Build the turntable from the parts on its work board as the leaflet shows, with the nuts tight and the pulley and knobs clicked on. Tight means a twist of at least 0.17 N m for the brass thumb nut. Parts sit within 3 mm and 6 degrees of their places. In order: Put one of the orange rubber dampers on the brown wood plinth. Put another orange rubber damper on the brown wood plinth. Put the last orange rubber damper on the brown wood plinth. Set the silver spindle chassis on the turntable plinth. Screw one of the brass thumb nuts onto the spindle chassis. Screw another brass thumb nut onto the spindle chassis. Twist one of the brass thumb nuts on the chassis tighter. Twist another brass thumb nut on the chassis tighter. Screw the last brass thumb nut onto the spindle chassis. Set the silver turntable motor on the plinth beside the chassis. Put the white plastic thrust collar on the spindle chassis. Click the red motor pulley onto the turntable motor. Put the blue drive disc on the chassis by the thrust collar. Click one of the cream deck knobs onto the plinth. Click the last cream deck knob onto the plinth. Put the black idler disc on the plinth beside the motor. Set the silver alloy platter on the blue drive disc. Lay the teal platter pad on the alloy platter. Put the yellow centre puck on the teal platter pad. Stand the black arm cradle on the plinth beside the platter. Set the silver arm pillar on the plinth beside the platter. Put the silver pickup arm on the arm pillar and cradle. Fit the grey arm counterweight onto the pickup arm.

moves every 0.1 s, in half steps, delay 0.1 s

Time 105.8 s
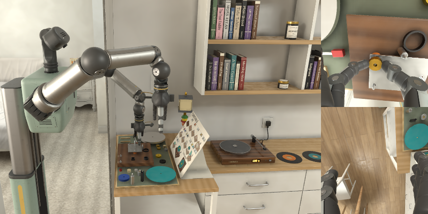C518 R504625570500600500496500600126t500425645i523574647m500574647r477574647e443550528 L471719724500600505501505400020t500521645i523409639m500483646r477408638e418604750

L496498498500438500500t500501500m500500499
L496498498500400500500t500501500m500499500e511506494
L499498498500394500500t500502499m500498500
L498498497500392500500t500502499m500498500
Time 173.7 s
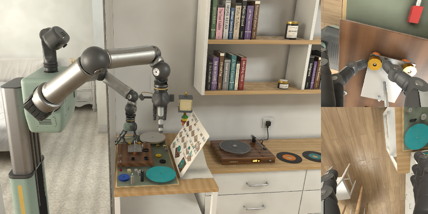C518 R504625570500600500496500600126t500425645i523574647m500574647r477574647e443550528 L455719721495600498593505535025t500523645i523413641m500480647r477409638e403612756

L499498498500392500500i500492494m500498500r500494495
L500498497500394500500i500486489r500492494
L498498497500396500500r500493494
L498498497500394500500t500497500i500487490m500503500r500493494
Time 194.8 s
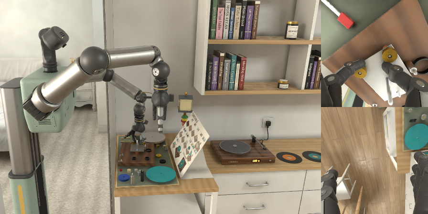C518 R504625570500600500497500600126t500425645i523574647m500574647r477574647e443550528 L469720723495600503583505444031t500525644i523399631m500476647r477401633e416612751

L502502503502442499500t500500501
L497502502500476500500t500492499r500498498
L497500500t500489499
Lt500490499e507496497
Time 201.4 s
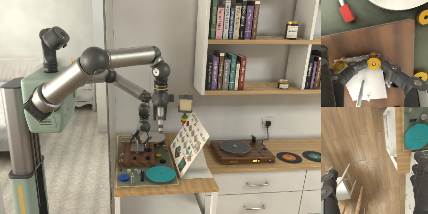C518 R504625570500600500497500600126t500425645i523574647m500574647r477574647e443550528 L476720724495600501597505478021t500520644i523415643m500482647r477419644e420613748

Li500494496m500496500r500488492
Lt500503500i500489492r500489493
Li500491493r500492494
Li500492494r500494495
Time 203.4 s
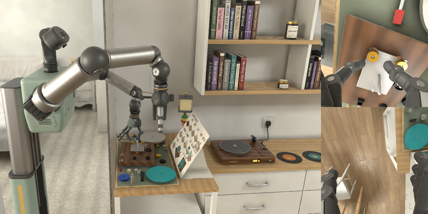C518 R504625570500600500497500600126t500425645i523574647m500574647r477574647e443550528 L461714724495600499595505532030t500525645i523400631m500476646r477398629e406610755

L498520497
L499520498
L496516498
hold
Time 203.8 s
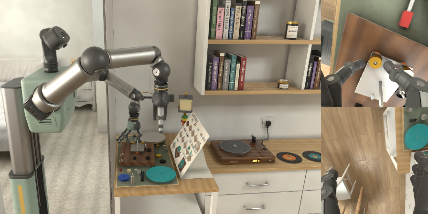C518 R504625570500600500496500600126t500425645i523574647m500574647r477574647e443550528 L460719724495600498593505535030t500525645i523400631m500476646r477398629e406612755

hold
hold
L499502498500500500500
Lt500498500i500498498m500502500
L497502500500502500500t500496499m500508498r500501501
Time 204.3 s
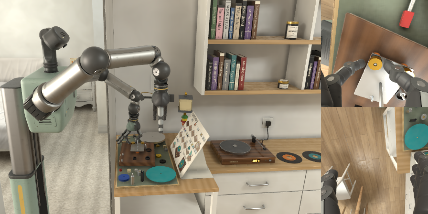C518 R504625570500600500496500600126t500425645i523574647m500574647r477574647e443550528 L460719724496600498593504535030t500525644i523400631m500476646r477398629e406612755

L497504500t500489497i500501501m500517494r500505504
Lt500482494i500503503m500528488r500506505
Lt500478491i500505504m500531484r500506505
Lt500481492i500507505m500526487r500506505
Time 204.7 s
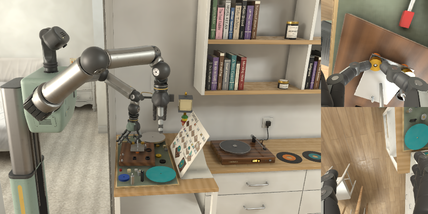C518 R504625570500600500496500600126t500425645i523574647m500574647r477574647e443550528 L460720724496600498594504535011t500517642i523403634m500488643r477402633e406612755

L500502500t500483493i500506505m500524489r500506505
Lt500486495i500506504m500521491r500507505
Lt500488496i500506504m500518493r500507504
Lt500486495m500521490r500507504
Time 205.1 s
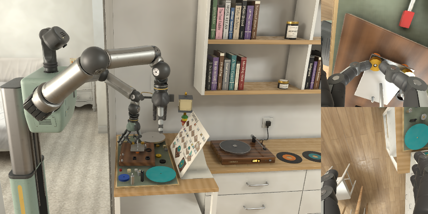C518 R504625570500600500496500600126t500425645i523574647m500574647r477574647e443550528 L460720724496600498594505535011t500516642i523410639m500488644r477409638e406612755

Lt500481492i500504502m500528485r500507504
Lt500480492m500530484r500507504
Lt500480491i500503501r500506503
Li500504502m500530483
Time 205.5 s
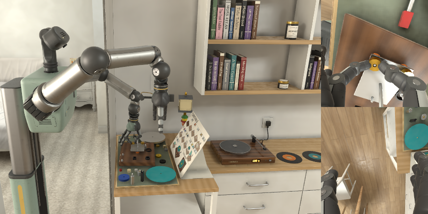C518 R504625570500600500496500600126t500425645i523574647m500574647r477574647e443550528 L460720724496600498594504535010t500515643i523415642m500487644r477418643e406612755

Li500505502m500531483r500503501
Lt500480491i500505502r500503501
Li500504502
hold
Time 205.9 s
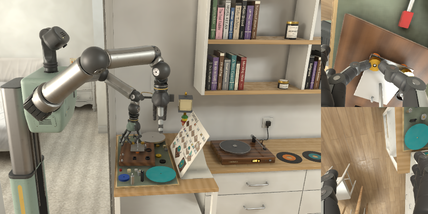C518 R504625570500600500496500600126t500425645i523574647m500574647r477574647e443550528 L460720724496600498594504535010t500515643i523421644m500487644r477422645e406612755

Lt500479490
hold
hold
L497502500500526500500
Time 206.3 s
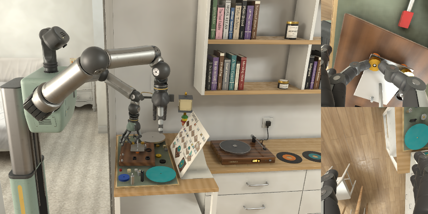C518 R504625570500600500496500600126t500425645i523574647m500574647r477574647e443550528 L460720724496600498594505535010t500515643i523422645m500487645r477423645e406612755

L499502498500548500500
L499502498500536500500
Lm500532482
hold
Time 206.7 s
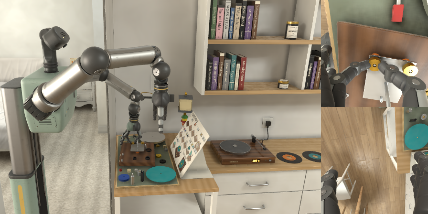C518 R504625570500600500496500600126t500425645i523574647m500574647r477574647e443550528 L460720724496600499599504513010t500515643i523422645m500487645r477423645e406612755

Lt500480491
hold
L499502498501506502500m500531483
L499502498501526502500
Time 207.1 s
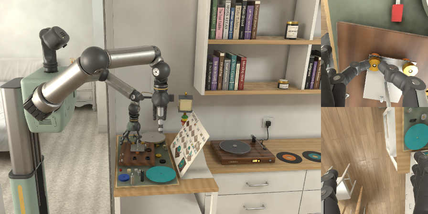C518 R504625570500600500496500600126t500425645i523574647m500574647r477574647e443550528 L460720724495600499599505512010t500515643i523422645m500487645r477423645e406612755

L499502498500544500500t500480491
L497502500500534500500t500481491m500531483
Lt500481492m500530484
Lt500482492m500529484
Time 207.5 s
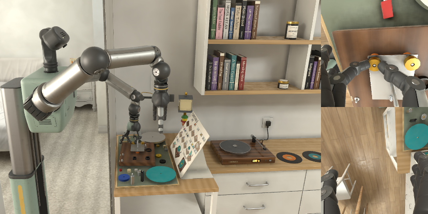C518 R504625570500600500496500600126t500425645i523574647m500574647r477574647e443550528 L460720724495600501599505490010t500515643i523422645m500486645r477423645e407612755

hold
Lt500483492m500529485
Lm500528485
Lt500483493m500527486
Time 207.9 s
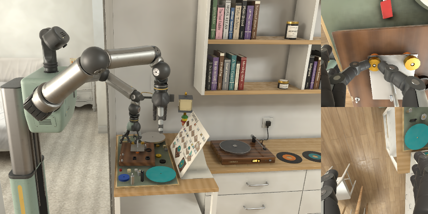C518 R504625570500600500496500600126t500425645i523574647m500574647r477574647e443550528 L460720724495600501599505490010t500515643i523422645m500487645r477423645e407612755

L496502498500506500500
L498504497500528500500m500528485
L498504497500544500500t500482492e512496496
L496504498500532500500t500483493m500528486
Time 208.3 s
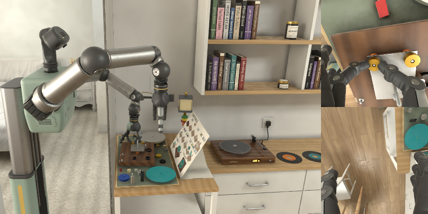C518 R504625570500600500496500600126t500425645i523574647m500574647r477574647e443550528 L460720724495600501597505477010t500515643i523422645m500486645r477423645e407612755

Lt500484493
Lm500527487
Lm500526487
Lt500484493
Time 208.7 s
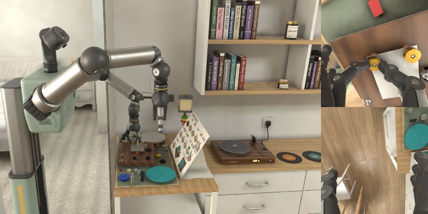C518 R504625570500600500496500600126t500425645i523574647m500574647r477574647e443550528 L460720724496600501595504468010t500515643i523422645m500486645r477423645e408611755

hold
L497504500500508500500t500483493m500528486
L497504500500530500500m500529485
L497504500500544500500
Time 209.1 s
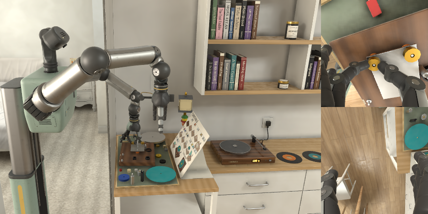C518 R504625570500600500496500600126t500425645i523574647m500574647r477574647e443550528 L460720724496600502593505464010t500514643i523422645m500486645r477423645e408611754

L497504500500532500500
Lm500528486
Lm500527486
Lt500484493m500526487
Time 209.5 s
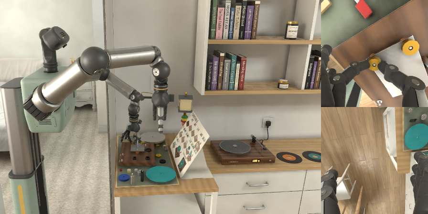C518 R504625570500600500496500600126t500425645i523574647m500574647r477574647e443550528 L460720724496600502585504447010t500515643i523422645m500487645r477423645e408611754

hold
Lm500526487
Lt500485494r500499500
Lt500491497i500494497m500518492r500493497
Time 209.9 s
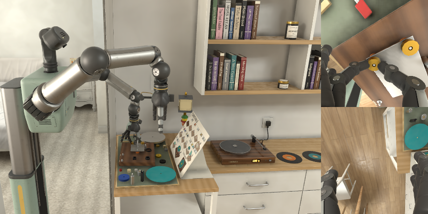C518 R504625570500600500496500600126t500425645i523574647m500574647r477574647e443550528 L460720724496600502585505447010t500514643i523422645m500486645r477423645e408611754

Lt500502500i500486492m500503498r500486492
Lt500510502i500477485m500492501r500478486
Lt500510502m500491501r500481487
Li500488491
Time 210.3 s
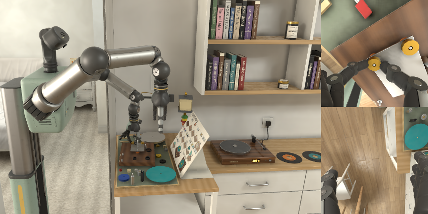C518 R504625570500600500496500600126t500425645i523574647m500574647r477574647e443550528 L460720724496600502585505447021t500520644i523405635m500481646r477405635e408611754

hold
hold
hold
hold
L496502501501498502500
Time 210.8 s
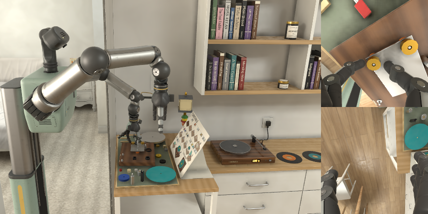C518 R504625570500600500496500600126t500425645i523574647m500574647r477574647e443550528 L460720724497600502585504447031t500525644i523397629m500476646r477398630e407611755

L496498498502488503500
L499498498501456502500
L500500500501424502500
L498500501501406502500
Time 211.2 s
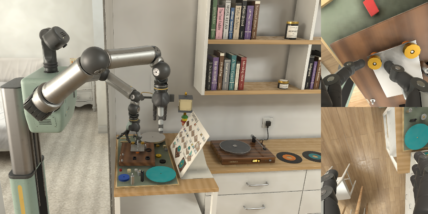C518 R504625570500600500496500600126t500425645i523574647m500574647r477574647e443550528 L460719724496600501594504467031t500525645i523397629m500476646r477398630e407611755

L499498498500400500500
L500498500500400500500e500500500
L500498500500400500500
L500498500500400500500
